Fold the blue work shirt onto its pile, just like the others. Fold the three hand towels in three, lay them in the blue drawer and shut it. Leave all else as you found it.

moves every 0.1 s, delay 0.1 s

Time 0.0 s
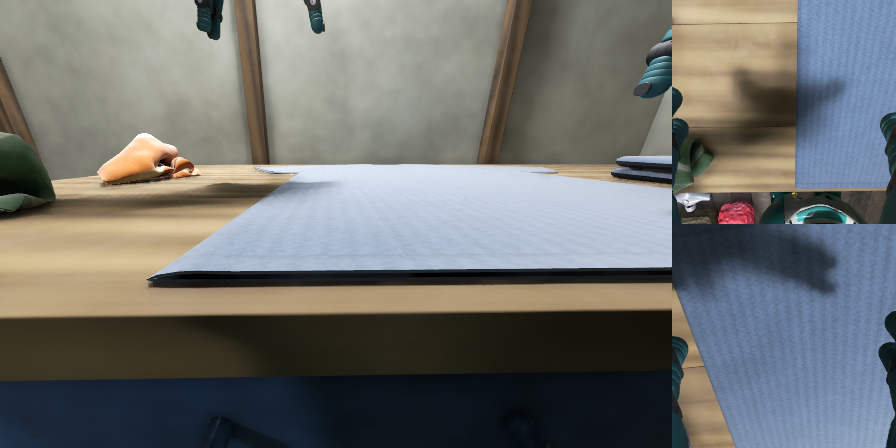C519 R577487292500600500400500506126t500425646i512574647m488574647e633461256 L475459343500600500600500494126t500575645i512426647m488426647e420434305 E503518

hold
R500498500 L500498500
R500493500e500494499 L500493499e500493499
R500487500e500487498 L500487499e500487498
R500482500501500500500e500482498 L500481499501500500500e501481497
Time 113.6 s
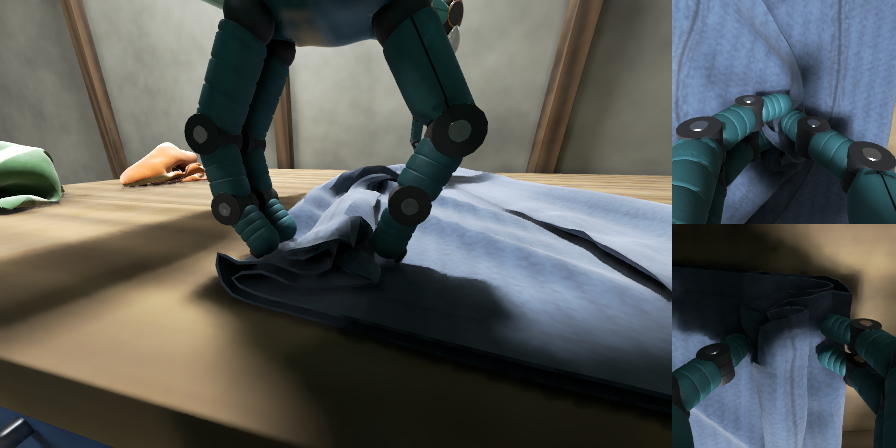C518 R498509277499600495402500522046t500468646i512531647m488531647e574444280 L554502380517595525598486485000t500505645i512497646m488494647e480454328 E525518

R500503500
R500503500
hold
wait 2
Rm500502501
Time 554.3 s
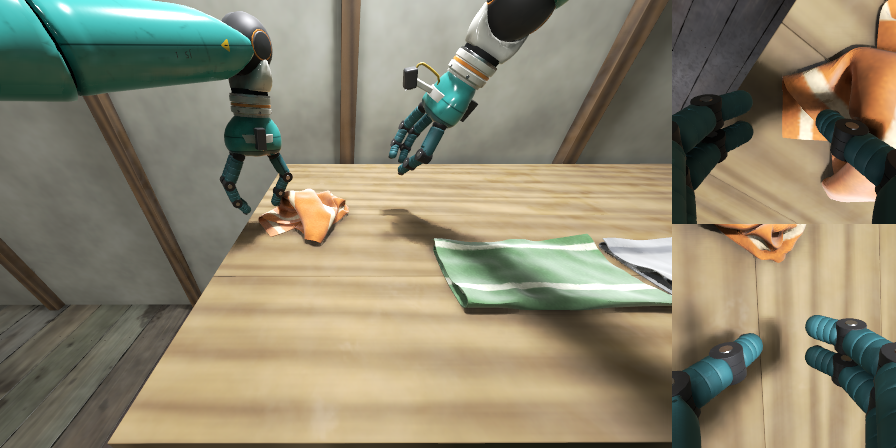C532 R531530356459588525501473596028t500477645i512522646m488522646e572438281 L464547346493600495583509555042t500530646i512471647m488471647e433492283 E500532

hold
L501505500t500499500
L502510501500500499500t500498500i500501500m500501500
L502512501501501498500
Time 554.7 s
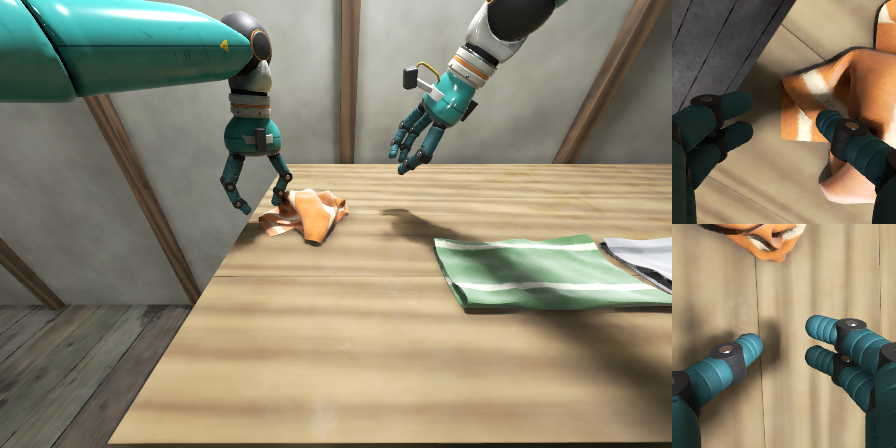C532 R531530356459588525501472596028t500477645i512522646m488522646e572438281 L464548346493600495583509555042t500530646i512471647m488471647e433492283 E500532

L502511501
L502511501501500499500i500501500m500501500
L502510501501500499500
L501506501
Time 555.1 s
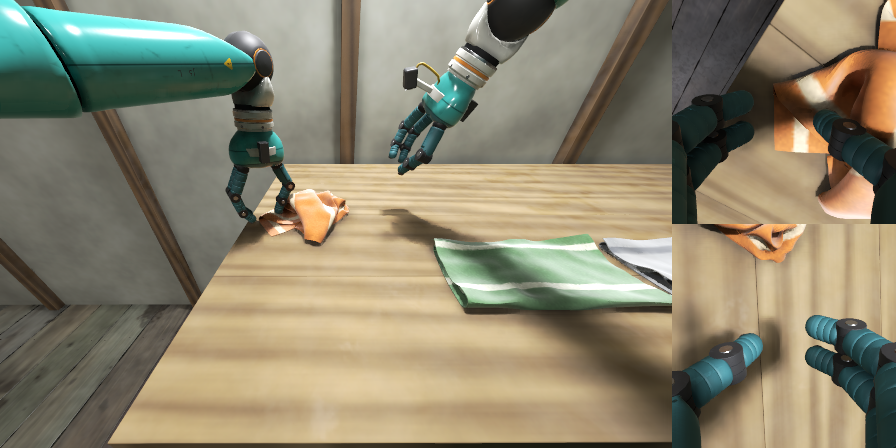C532 R531530356459588525501472596028t500477645i512522646m488522646e572438281 L465553347495600497584506554039t500529646i512472647m488472647e433494282 E500532

hold
hold
hold
L500501500
L500502500
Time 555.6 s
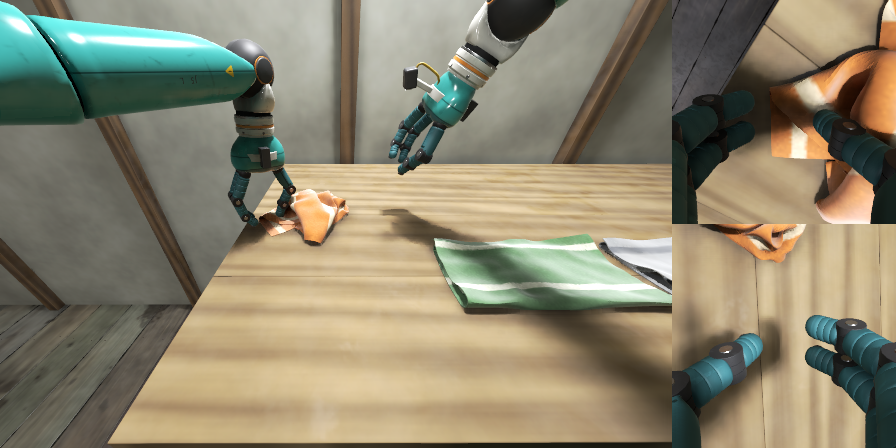C532 R531530356459588525501472596028t500477645i512522646m488522646e572438281 L465554347495600497584506554039t500528646i512472647m488472647e433495282 E500532

L500503499
L500504500
L500504500
L500503500
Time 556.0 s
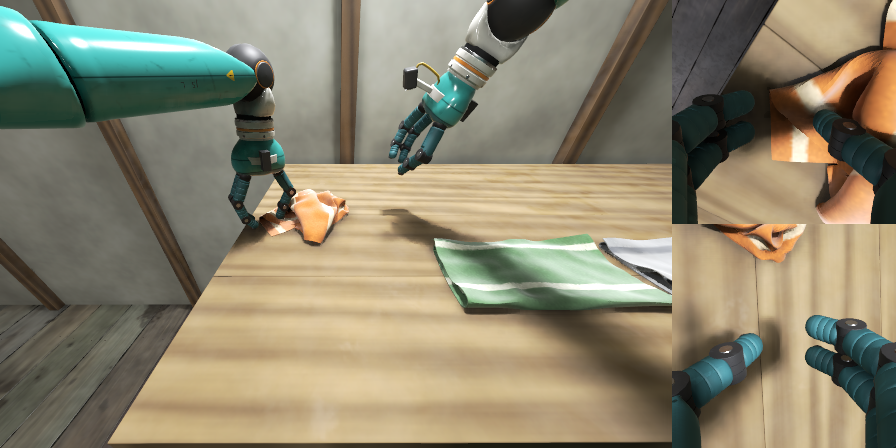C532 R531530356459588525501473596028t500477645i512522646m488522646e572438281 L465555347495600497584506554039t500528646i512473647m488472647e434495282 E500532

L499503500
L499504500
hold
L499504499
hold
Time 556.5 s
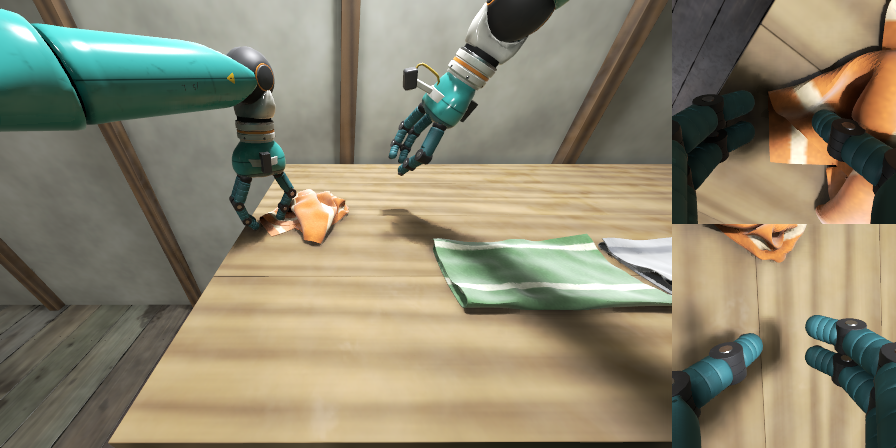C532 R531531356459588525501473596028t500477645i512522646m488522646e572439281 L465556347496600498584505554038t500528646i512473647m488472647e434495282 E500532

L499504499t500501500
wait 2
L499504499500500500500
L498504499501500498500
L498504499501500497500t500499500i500502499m500502499
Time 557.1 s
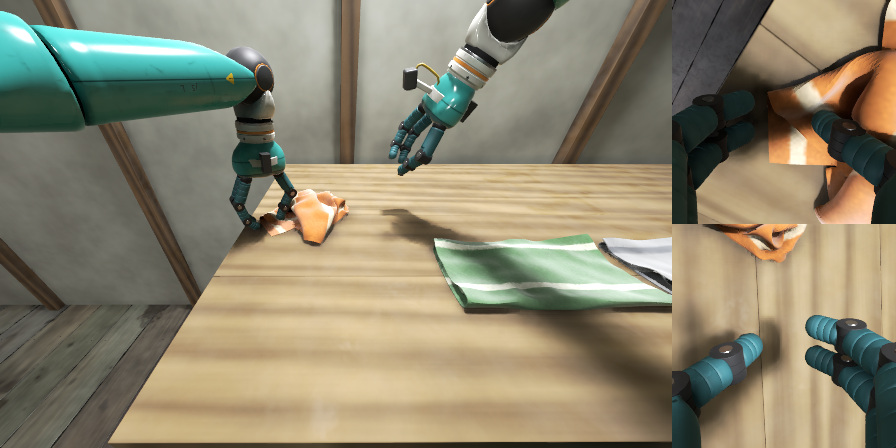C532 R531531356459588525501473596028t500477645i512522646m488522646e572439281 L465556347496600498584504554038t500527645i512473647m488472647e433496282 E500532

L498504499501500497500t500495499i500505499m500505499
L499504499501500498500t500500501i500501500m500501500
L499503499501500499500t500495499i500504499m500504499
Lt500489497i500509498m500509498
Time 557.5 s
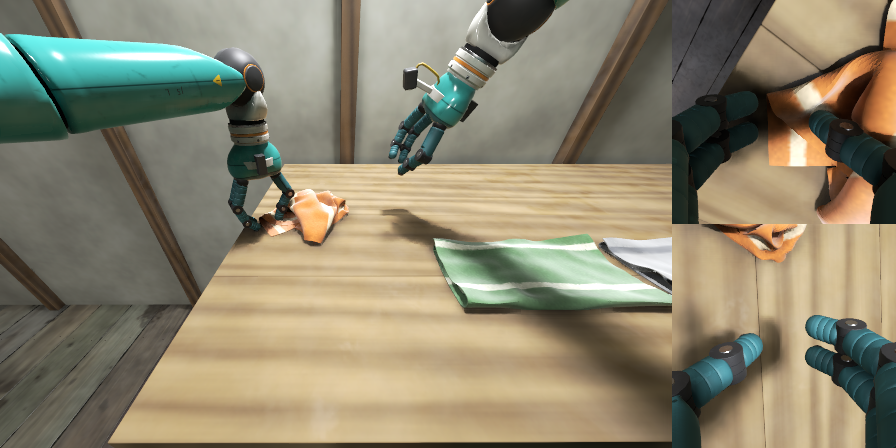C532 R531531356459588525501473596028t500477645i512522646m488522646e572438281 L465557347501600501584499554033t500525645i512475646m488475646e429498281 E500532

Lt500484495i500512497m500513497
Lt500490497i500509498m500510498
Lt500491498i500508499m500509499
L500502500t500498500i500504500m500504500
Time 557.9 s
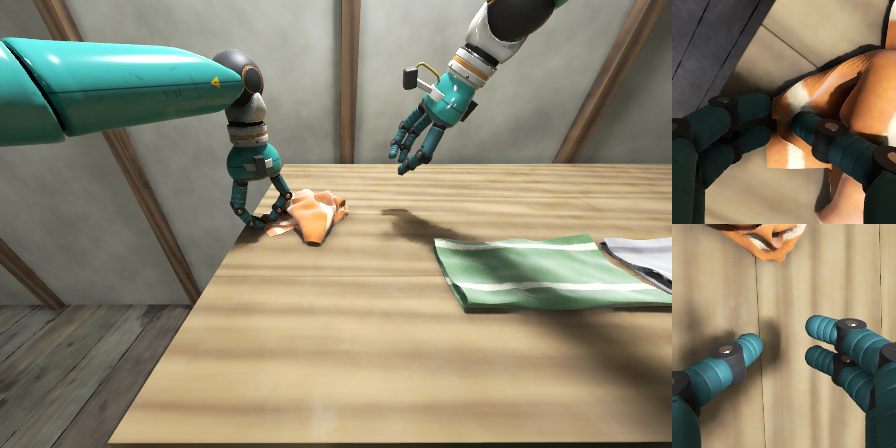C532 R531530356459588525501473596028t500477645i512522646m488522646e572438281 L465557347501600501584499554010t500512641i512485644m488485644e429498280 E500532

Lt500501502i500501501m500500501
L500503500t500503503i500499502m500499502
L501504500t500504503i500498502m500497502
Lt500504502
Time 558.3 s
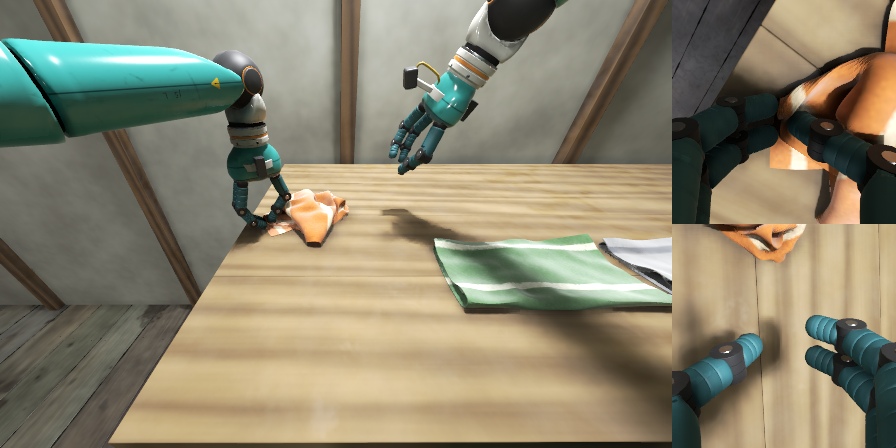C532 R531530356459588525501472596028t500477645i512522646m488522646e572438281 L465557347501600501584498554006t500511642i512488644m488489644e429498280 E500532

Li500498502
Lt500504502m500497502
L500504500t500506502i500496502m500495502
Lt500508502i500493502m500493502
L499504499t500508502m500492502
L499503499t500508502i500492502m500492502
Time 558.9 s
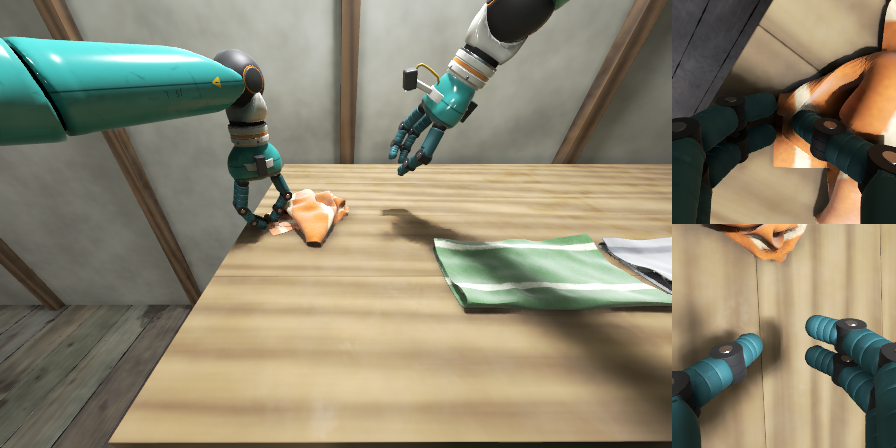C532 R531531356459588525500473596028t500477645i512522646m488522646e572439281 L465557347501600501584498554011t500515644i512487645m488487645e429498281 E500532

Lt500507502i500492502m500492502
Lt500504502i500494502m500494502
L499504500499500501500t500499500i500499501m500499501
L499504500t500493498i500505499m500504499
